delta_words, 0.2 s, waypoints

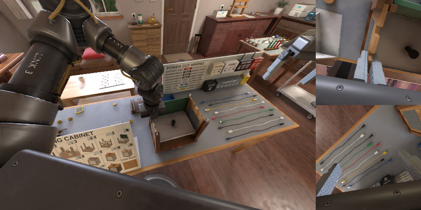R 450 222 309, 0 100 0, -98 0 21, 110. L -26 470 289, 0 100 -1, 96 0 27, 5. Base. Head 12 50. Camera 1454, 0 77 64, 100 0 0

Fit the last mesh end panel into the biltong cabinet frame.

R right 0 L right 0 tipaway 0 open 20 B500500500
